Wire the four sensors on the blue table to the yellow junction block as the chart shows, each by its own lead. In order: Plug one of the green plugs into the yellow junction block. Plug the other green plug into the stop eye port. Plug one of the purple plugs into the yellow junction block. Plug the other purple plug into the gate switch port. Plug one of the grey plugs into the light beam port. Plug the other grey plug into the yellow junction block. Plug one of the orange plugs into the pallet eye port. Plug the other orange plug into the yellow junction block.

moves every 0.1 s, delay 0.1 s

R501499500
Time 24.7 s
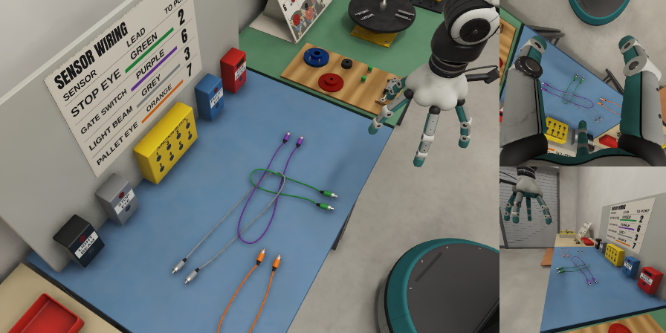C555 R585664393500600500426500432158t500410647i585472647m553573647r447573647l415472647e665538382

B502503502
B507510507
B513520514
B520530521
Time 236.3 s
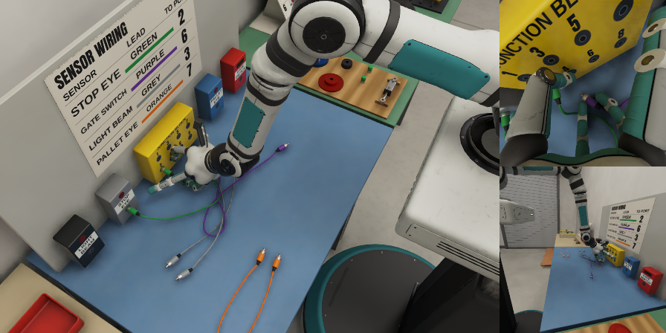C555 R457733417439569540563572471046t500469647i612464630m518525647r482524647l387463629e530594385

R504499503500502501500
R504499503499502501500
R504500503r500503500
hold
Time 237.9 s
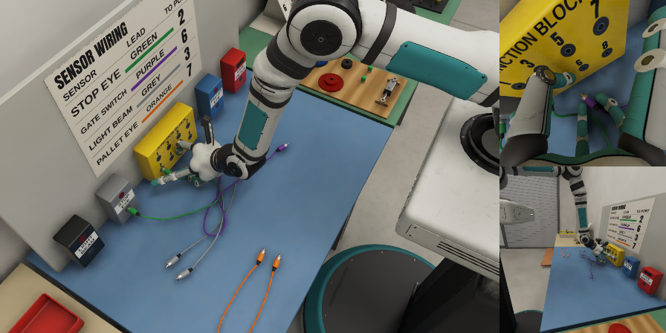C555 R459732421436562545556578473047t500469647i612464630m518525647r481525647l387463629e530596386

R503500504
R503500503r503503500
R502500502501500500500r503504500
hold
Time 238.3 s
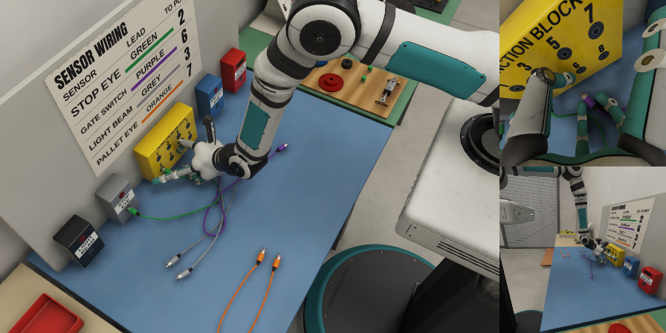C555 R459732423435561546556579474047t500469647i612464630m518525647r481525647l387463629e530597387

hold
R502499501498500498500r503505500
R503499501496500496500
R504499501496500494500
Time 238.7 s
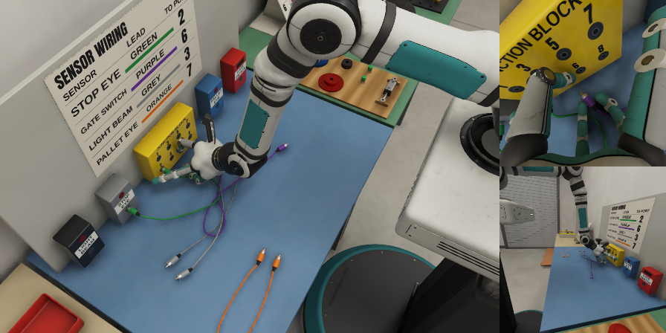C555 R460733423438565544558576471047t500469647i612464630m518525647r482526646l387463629e530596388

R504499502496500494500
R504499503497500497500
R505499505r502503501
R507500506
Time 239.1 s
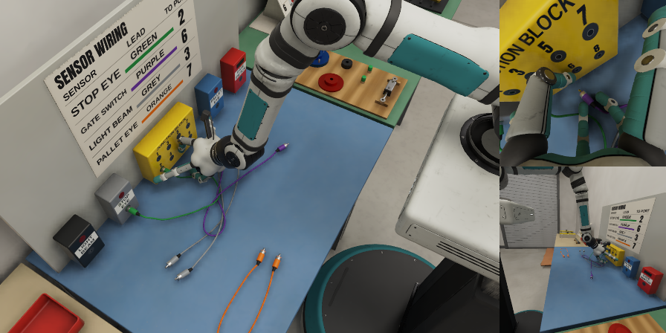C555 R461733424441569542561572468048t500469647i612464630m518525647r482527647l387463629e531593389

R507500506r502502501
R507500507
R507499507r503502500
R506499507
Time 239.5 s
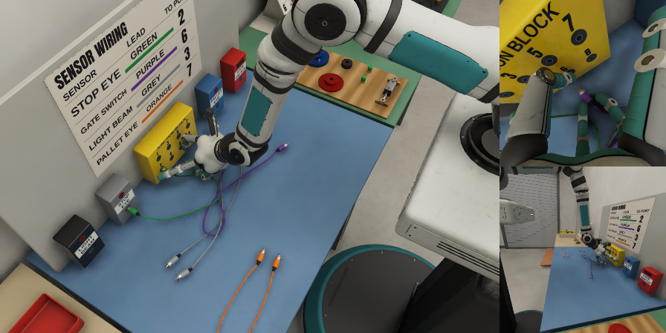C555 R464733426441569542561572468047t500469647i612464630m518525647r481526647l387463629e532593391

R505499506
R504499505r503501499
R504499504
hold
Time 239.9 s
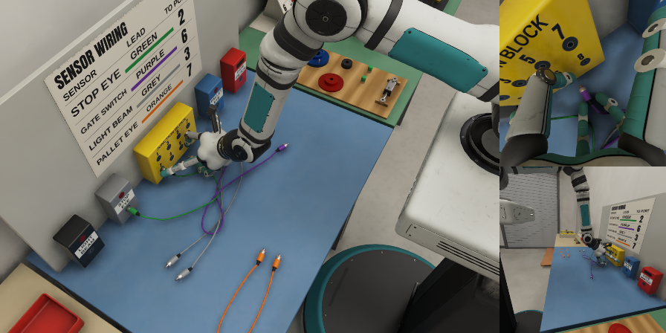C555 R465733428441569542561572468047t500469647i612464630m518525647r483527646l387463629e533593393

hold
Rr498499500
hold
Rr498498500
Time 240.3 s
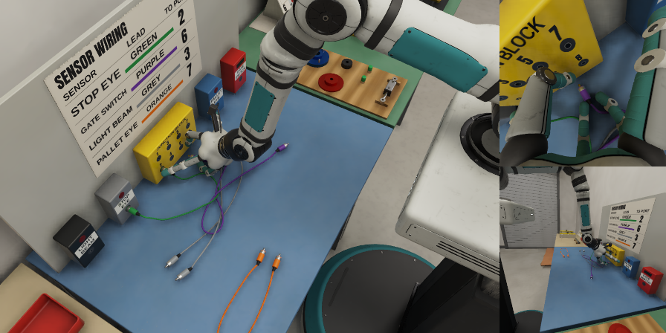C555 R465733428441569542561572468047t500469647i612464630m518525647r482526646l387463629e533593393

R500499500501498500500
R499499499501497500500t500501500m499499500
R498499498502496500500t500504498m499498499r501498499
R498499499502496501500t500507497i497501503m497496498r503496498l502501502
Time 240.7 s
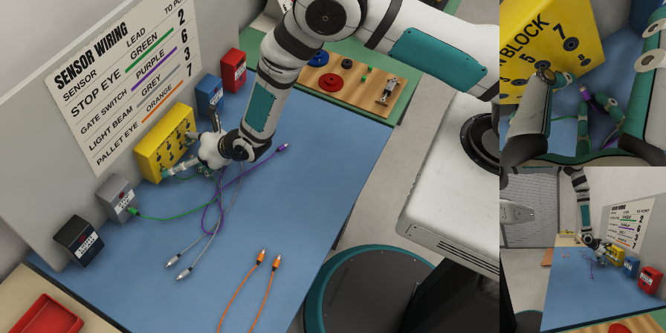C555 R464733428439568541563573473044t500471646i612464630m518524646r482525646l387463629e532593393

R498500500502496501500t500501500i501499499m499499500r501498500l500500499
R499500500501496500500t500502500i499500500m498498500r501498500l501500500
R500499500t500506498i498500502m497495498r503496498l502501502
Rt500499501i501500499m500501501r500501501l498500499
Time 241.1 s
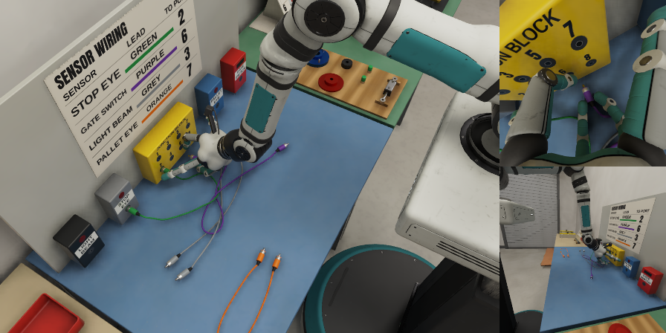C555 R463733428437567539564573477034t500476645i611464631m515521645r485521645l389464630e532594394

R501499500500500501500
Rm502503502
hold
Rt500499500
hold
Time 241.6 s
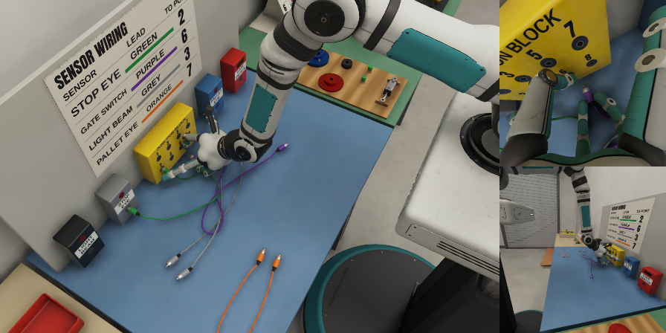C555 R463733427437567539563574477041t500472647i613464629m517523647r484523647l387464629e532594394

Rt500502500m499498500r501498500
R501501500500501500500t500504499i499500501m498497499r501497499l501500501
R501503500t500501500i500500499m500499500r500499500l500499500
R501503500500501500500t500502500m498497500r502498500
R501502500t500504500i501500499m497496500r502497500
R501502500r503497500
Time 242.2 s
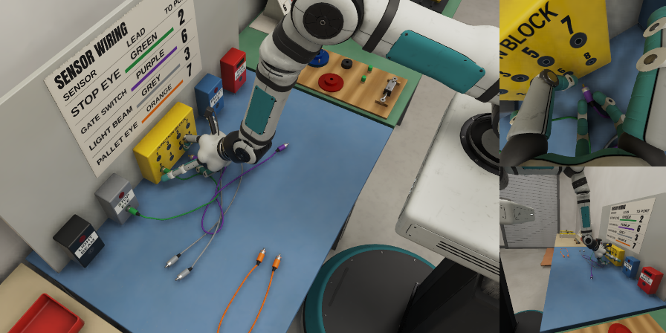C555 R463734427437567540563574476033t500475646i612464629m515520647r485519646l388463630e532595393

R502500500t500505500m497496500r503498501
R505495498t500504500m498497500r503498501l499500499
R509491497t500502499i499500501m498498499r501500500l500501500
R514487498500502500500t500506497i496501504m495494497r504495497l502501501
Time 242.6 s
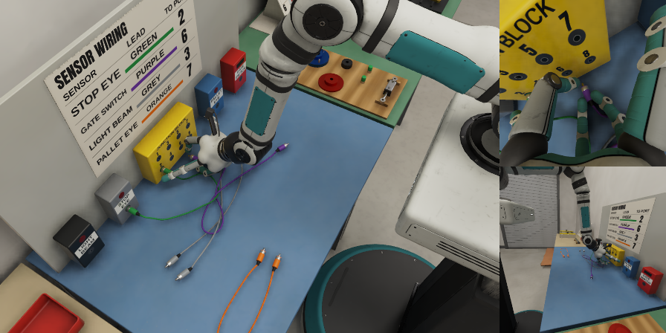C555 R464733426437567540563574476025t500480646i613464629m513516647r487517647l388463630e532594393

R517486502500505500500t500510495i494502505m493491495r506492495l504502504
R519490507500507500500t500511495i494502505m493491495r507491495l506502505
R519496513500508500500t500496503i502499498m502503502r499502502l495498495
R519502519500509500500l496498496
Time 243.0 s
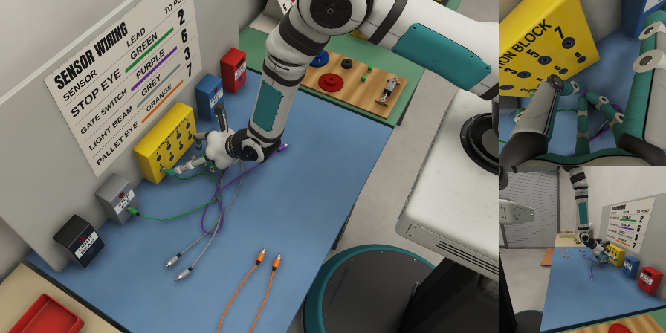C555 R472729429441567545561573470007t500489642i608465633m507509643r492510643l394466635e534589393

R517505521500509500500l493498494
R514508519500508500500
R511508516500507500500
R508507511
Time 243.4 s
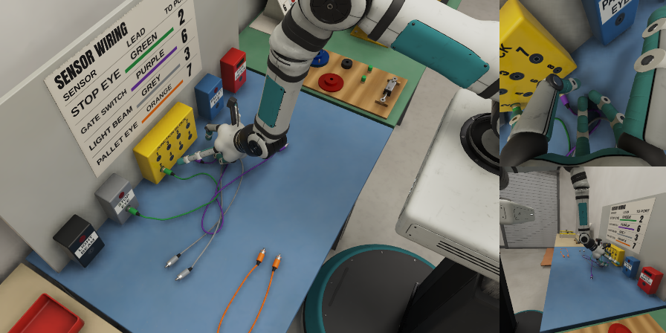C555 R478733438447567552557573463022t500481647i612463630m511515646r489515646l387463629e534592397

R505506506500502500500
R503505503
R502503502
hold
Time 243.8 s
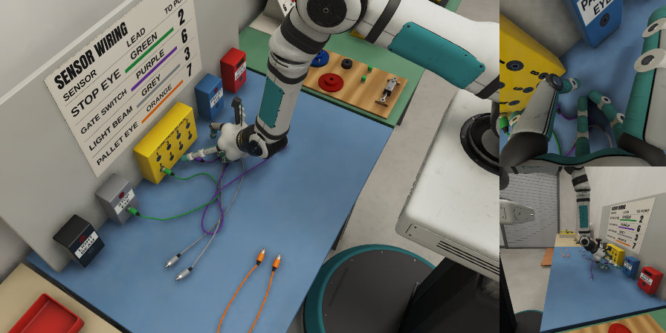C555 R479735439448567552556573462022t500481647i612463630m511515646r489514646l387464629e534594398

hold
R500495500501498501500r501503501
R499491498501496501500
R498487495501494501500
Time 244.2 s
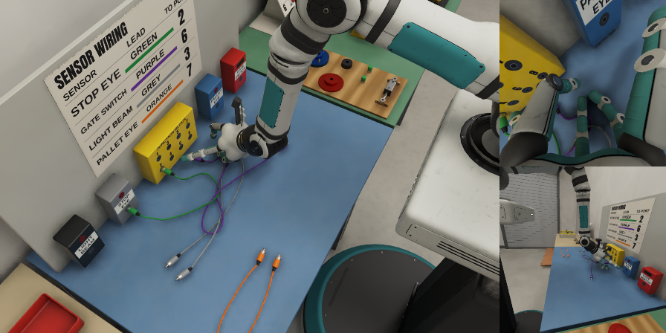C555 R478733439446567551557574464022t500481647i612463630m511515646r489515647l387464629e535593398

R496486491502492501500
R491490489502490501500r499500500
R487495487501490501500
R484498487501491502500
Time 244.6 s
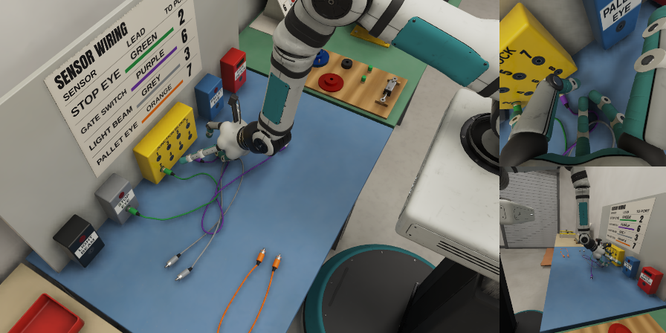C555 R475730435440565546560575472022t500481647i612463630m511515646r489516647l387464629e535590397

R483498487501492502500
R482500488501495501500
R482502491500498500500
R486504494
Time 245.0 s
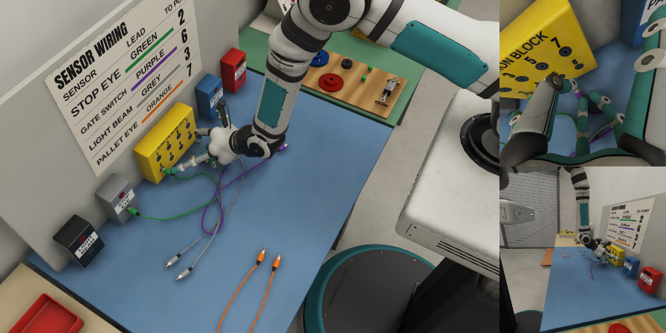C555 R467730429435563542561576479022t500481647i612463630m511515646r489516647l387464629e533592394

R492503497
R497501498
hold
hold
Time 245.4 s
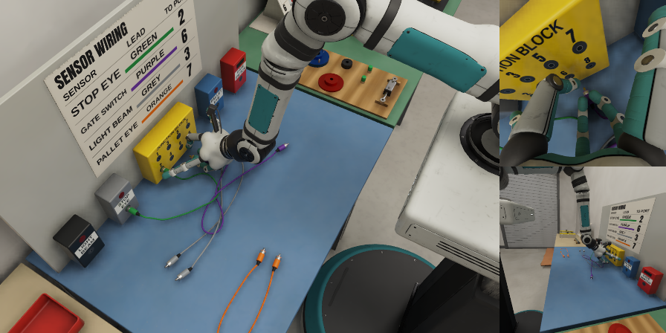C555 R463731428435564541561576478022t500481647i612463630m511515646r489516647l387464629e532594393

hold
R501502500
R500506499
R500507498
R500505499
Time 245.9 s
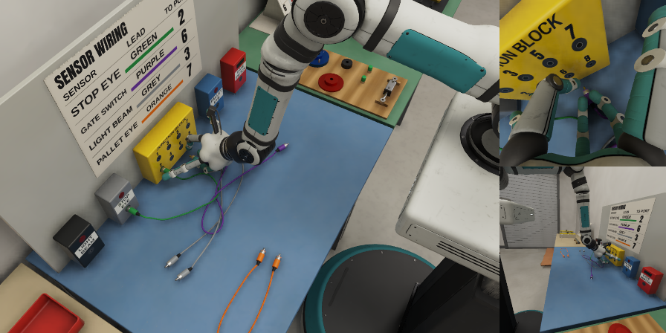C555 R463733427435564541561576478022t500481647i612463630m511515646r489516647l387464629e532596393

R501503500
R502502500
R504501499500501500500r501500500
R506500498500502500500
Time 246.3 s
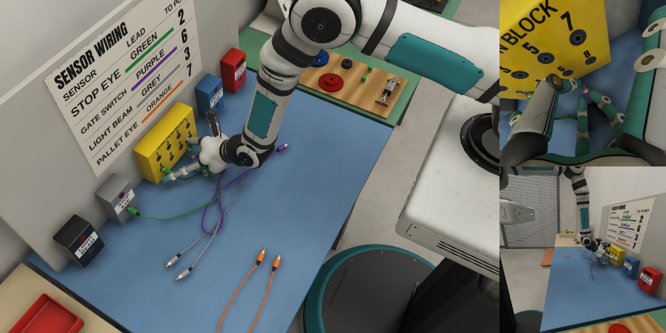C555 R463735427435564541561576478022t500481647i612463630m512514646r488515647l387464629e531597393

R508499497499504501500
R510499497499505501500m498502500
R511499498499505500500r501501500
R512499499500505500500m498503501
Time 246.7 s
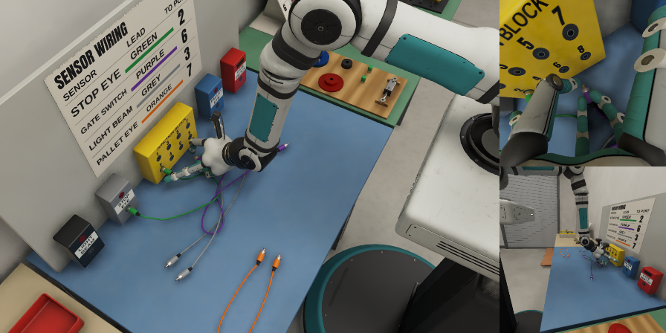C555 R467735426438564545559576473022t500481647i612463630m512514646r488515647l387464629e531596391

R511499499500505501500
R509499499499505501500r502502500
R508500500m498502500
R506500501500502500500
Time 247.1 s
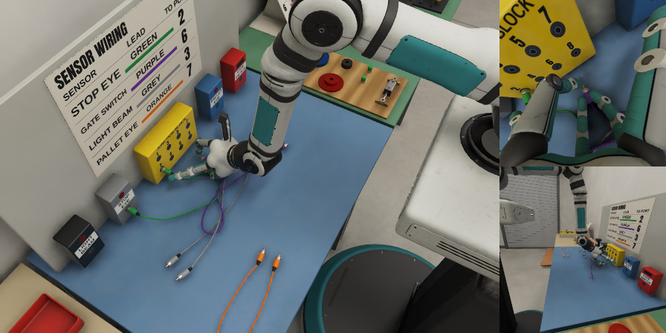C555 R470734426440564548557577469023t500481647i612463630m512515647r488515647l387464629e531595390

R504500501
Rm498502500r503502500
hold
hold
R504500499
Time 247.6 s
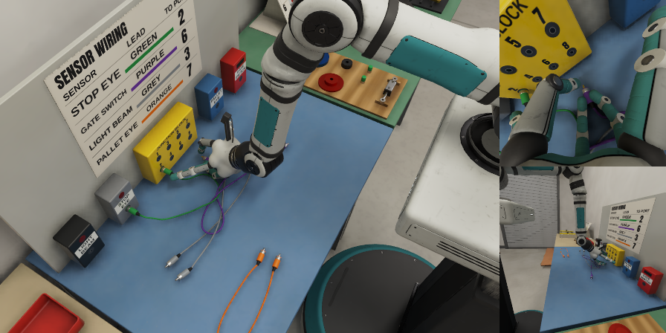C555 R471735426440564549556577469022t500481647i612463630m512515647r488515646l387464629e531595390

R506500498500501499500m497502500
R508500498r503503500
R508500497500501499500
R509500497
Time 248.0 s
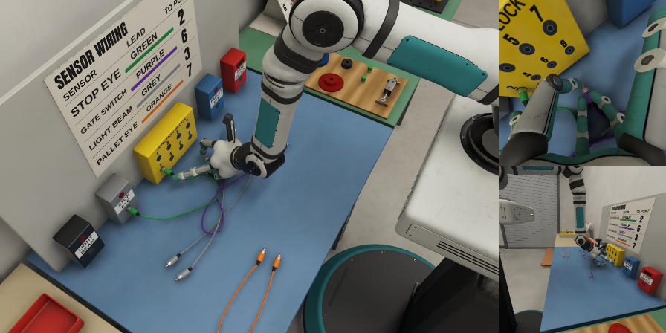C555 R474735425442564550557576468022t500481647i612463630m512515647r488515646l387464629e531595389

R508500497499500499500t500498500m498504500r503505500
R505498498t500497500m499506500r501506500
R503497499t500499500r502505500
R502496500t500496500m501508500r500507500
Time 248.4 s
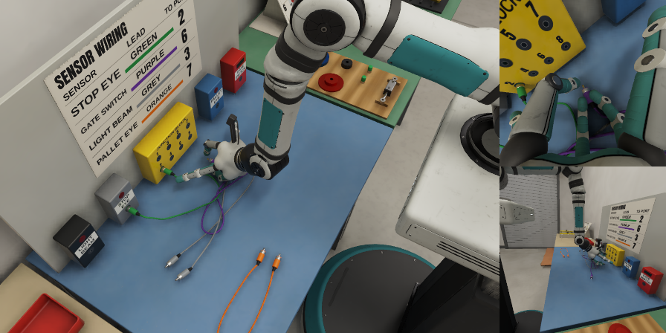C555 R476734424442565549557575467026t500479647i612463630m512517646r488517646l387464629e531593388

R502496500t500498500m500506500
R502496500t500495500m502508500r497507500
R502497500t500494500m504508500r495507500
Rt500495500m505507500r495506500
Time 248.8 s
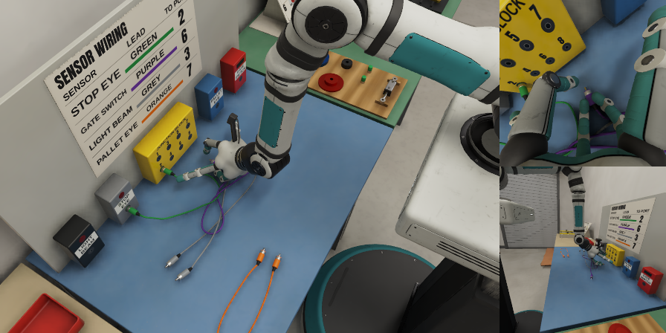C555 R476733424443565549557575467040t500474647i612463630m514525646r486525646l387464629e532592388

Rm504501501r497500501
Rm502497501r498499501
Rr498498501
Rm499497500
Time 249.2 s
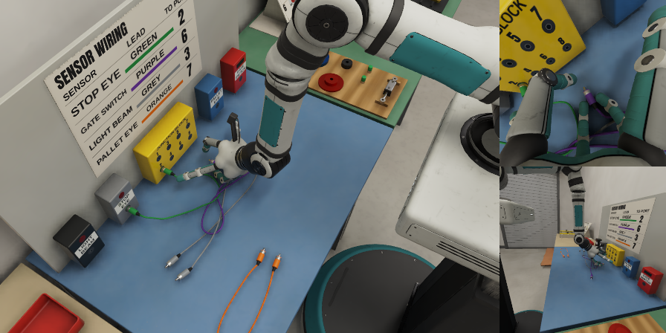C555 R476733424443565549557575467044t500471647i612463630m518525647r483525647l387464629e532592388

Rr500498500
hold
R502500499501497499500
R504501498502493499500t500501500m499499500r501499500
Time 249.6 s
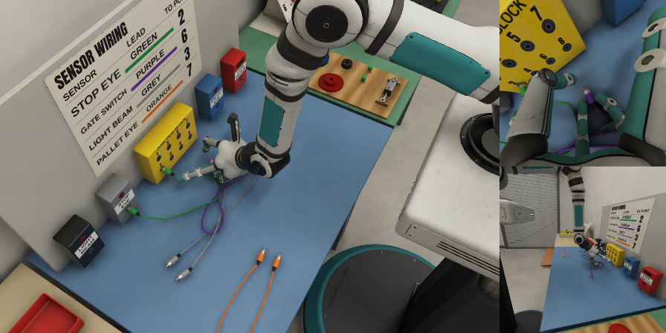C555 R476733424442565549558575468043t500471647i612463630m517524647r482523647l387464629e532592388

R504502498502494499500t500502499m499498499r502498499
R503503499t500506498i498501502m497495498r504496498l502500501
R502503500t500509496i495502505m495493497r505495497l505501504
R501503501t500511495i494502505m494492496r506494496l506502505
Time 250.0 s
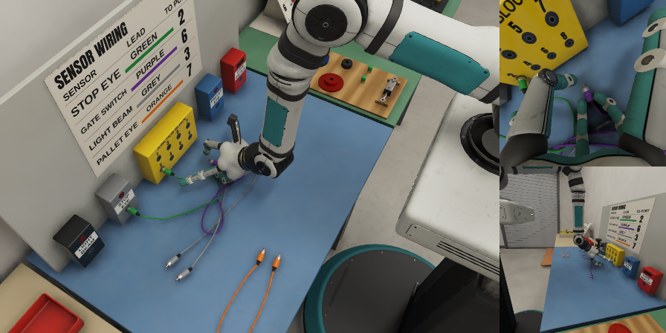C555 R477734423440565547561575473034t500475645i612464630m515521646r485518645l388464630e531593389

R501502501t500508497i494502505r504497498l506502505
R501501501t500506498i494502505m496495498r504497499l506502505
Ri494502505l506502505
R501500501t500501500i494502505r503500500l506502504
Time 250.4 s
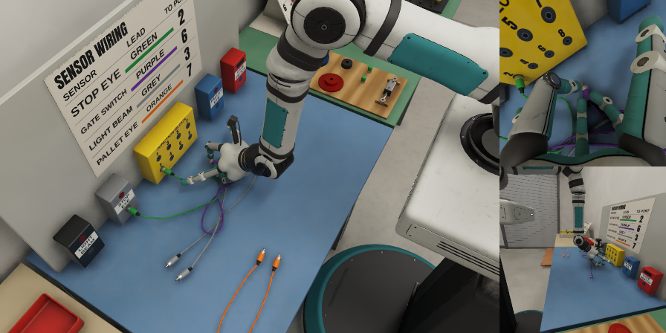C555 R477735423440565547561575473017t500485641i604466637m512514643r488512643l396466637e531594390

Rt500502500m496497499r504498499l506502504
R501500500t500503500m496497499l506502504
Rt500503499m495497498r505498499l507502504
Rt500503499m495497498r505498499l507502504
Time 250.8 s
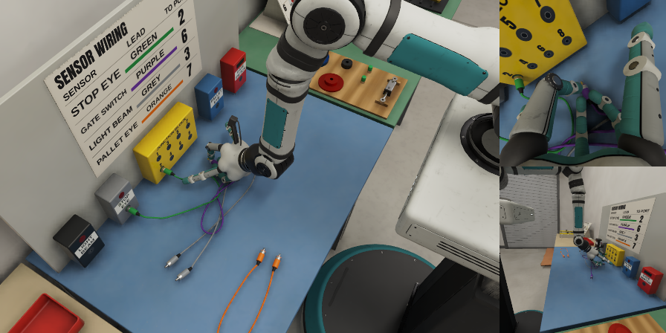C555 R477736423440565547561575473013t500488641i600468640m512512643r489510643l403468641e531594389

Rm494497498
Rt500502500l505502502
Rm494497498r505499498
Rt500501500r505499499l503501501
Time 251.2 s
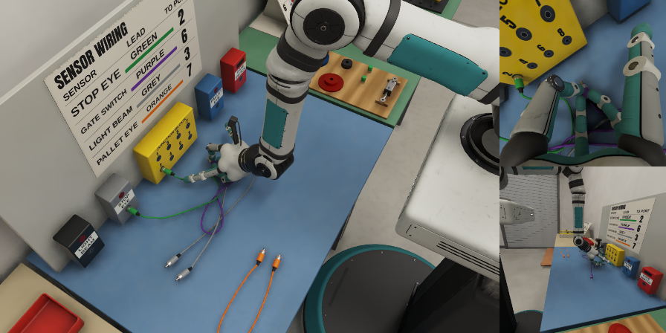C555 R477735423440565547561575473010t500490641i600468640m511510643r489508642l409470644e531594389

Rt500502500r505499499
Rm495498498
Rt500501500
Rt500500501m498501501r502501501l501500501
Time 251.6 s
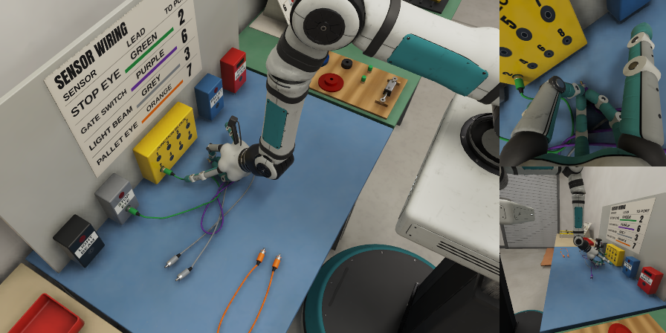C555 R477735423440565547561575473003t500492641i600468640m508507641r493506641l411471645e531594389

Rt500501500m497500500r503500500
R501500501t500502500m497500500
Rt500503499m497499499r503499499
hold
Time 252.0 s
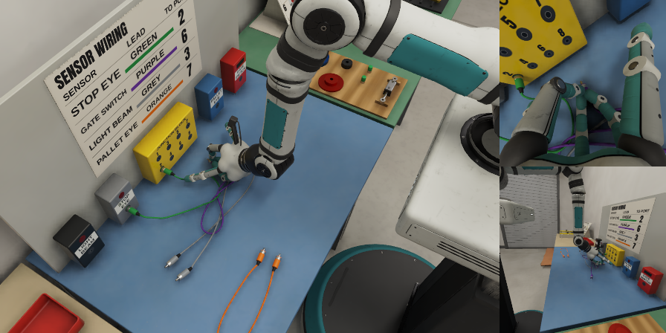C555 R477735423440565547561575473001t500493641i600468640m507506642r493505641l411471646e531594390

Rt500501500m497500500r503500500
Rt500490505i503499497m503508505r497509505l493498496
Rt500491505i510497492r497510506l481494488
Rm503508505r497511506
Ri510497492m502509505r497511506l486496491
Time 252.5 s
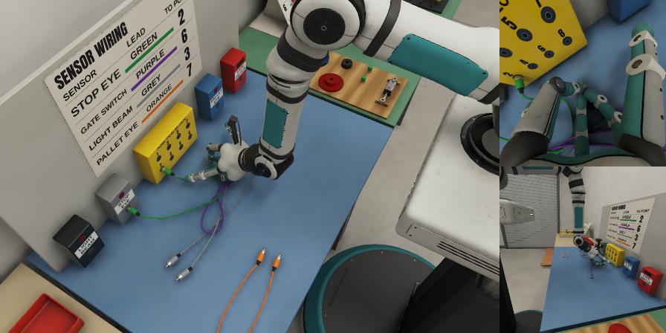C555 R477735423440565547560575473009t500485646i607466635m508507644r491508644l398467637e531594389

Ri506498494m502510505r498512506l490497492
Rm501511505r500509504
Rm501512505
Ri504499496m501512505r502505501l497499497
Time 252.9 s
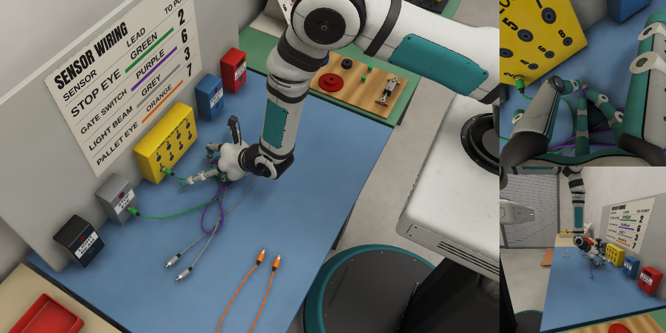C555 R477735423440565547560575473017t500484646i609465633m511508645r488515649l390464632e531594389

Ri504499496m500513505r502504500
Rm499512504r503504500
Ri504498496m497510502r503504500
Rm495510502
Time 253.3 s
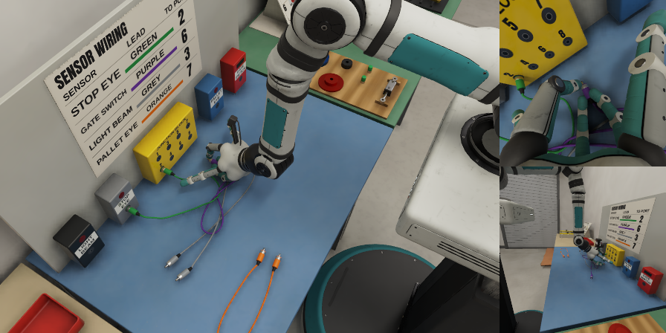C555 R477735423440565547560575473020t500484646i610465632m514513648r489515648l389464631e531594390

Rm494509501r503503499
Ri502499498
Rm493508500r503502499
Rm492507500r504502500
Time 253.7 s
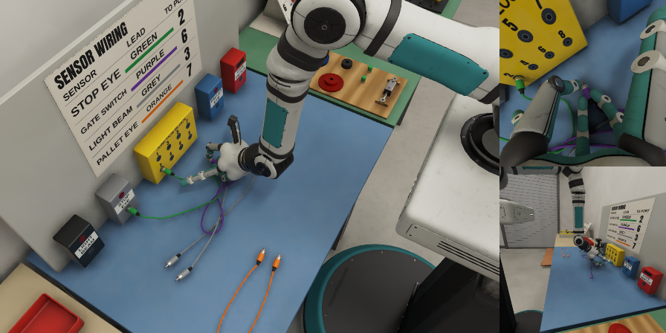C555 R477735423440565547560575473020t500484646i612463630m514514648r489515647l389464631e531594390

Rm491507500
R502500499r504502500
R501499499m490506499r504501499
R501497500m490505499r505500499
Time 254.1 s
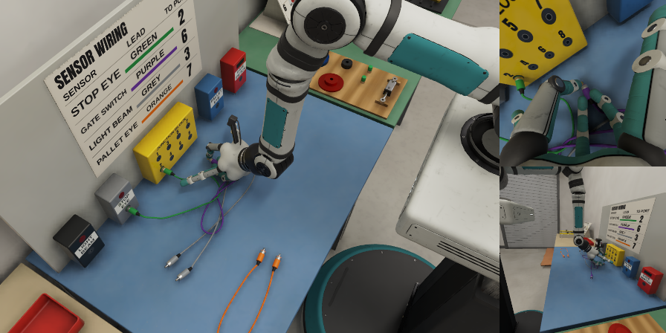C555 R477735423440565547561575473021t500484646i613463629m513515648r489515648l389464631e531594389

R501495500m489505499
R501494500m490503498
R500494500r507498497
R500496501m491498497r508497497
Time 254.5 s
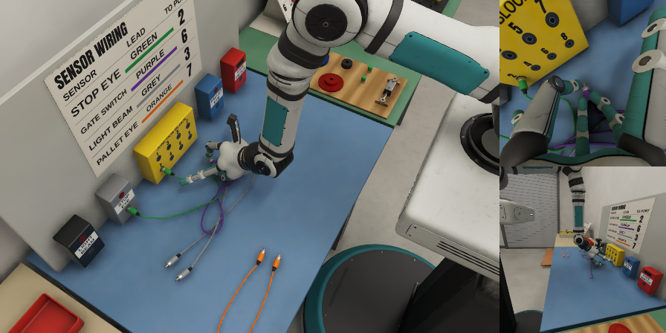C555 R476733423440565547561575473023t500484646i613463629m508521649r488515648l389464631e532592389

R501498501m491496496r508498497
Rm495494497
Rm503494499r499500500
Rm505494499r498501501
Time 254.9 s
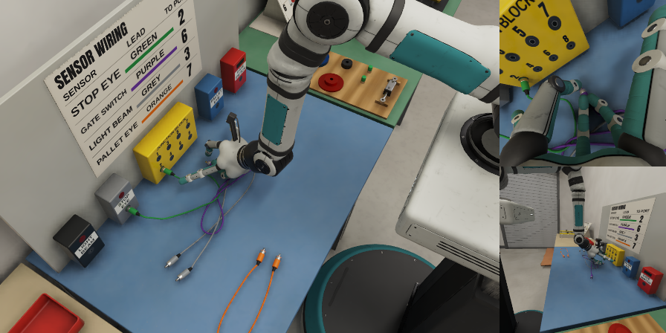C555 R476733423440565547561575473016t500484646i613463629m505518647r493512645l389464631e532592389

hold
R501498500t500497500m504500500r497503501
R501496500t500496500m504502500r496504501
R502494500t500498500m502502500
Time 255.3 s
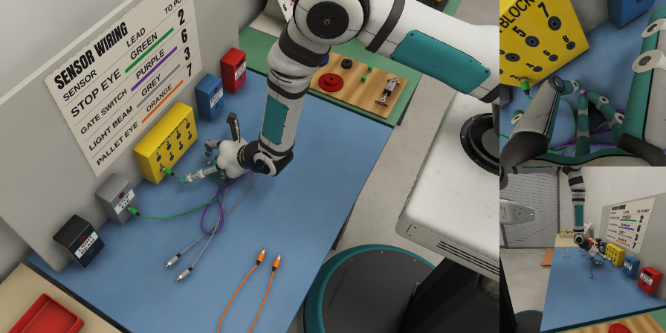C555 R476732423440565547561575473018t500483646i613463629m509514646r491513646l389464631e532591389

R502493500t500496500m503504500r497504500
R503492499t500498500m502502500r499502500
R503493499t500495500m503504500r497504500
R503495499t500493500m504506500r496506500
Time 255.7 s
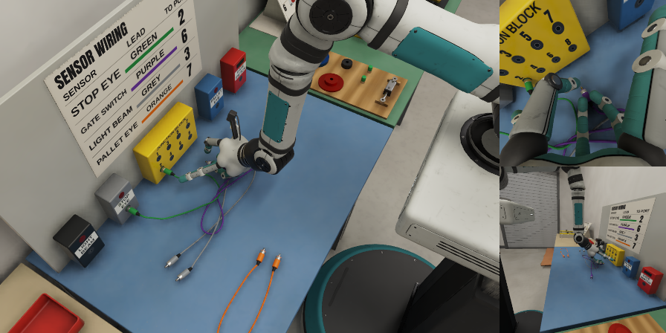C555 R477730423440565547561575473026t500479646i613463629m512517646r488517646l388464630e533589389

R502497500t500493500m504506500r495506500
hold
hold
hold
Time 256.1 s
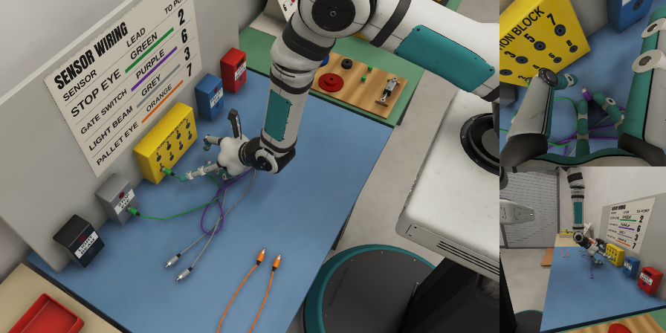C555 R477729423440565547561575473042t500471646i613463629m517523646r483523647l388464630e533588389

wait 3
Re502500500
R501498500e504500500
hold
Re504500499
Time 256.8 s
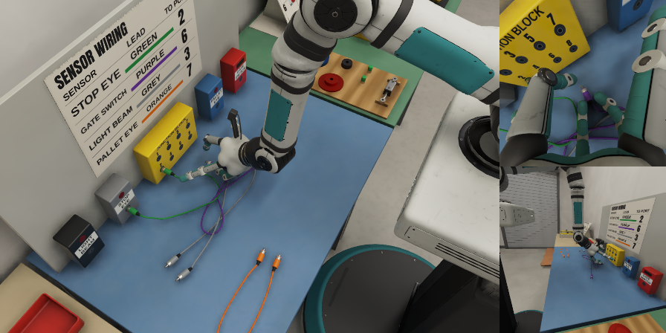C555 R477729423440565547561575473042t500471646i613463629m517523646r483523647l388464630e534588388

Re505501499
Re506502499
R501498501e507501499
Re507502499
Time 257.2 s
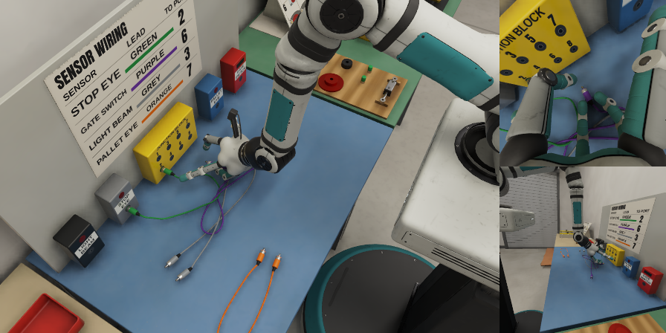C555 R477729423440565547561575473042t500471646i613463629m517523646r483523647l388464630e537589388

Re508502498
Re509502498
R501498500e510502497
Re511503497
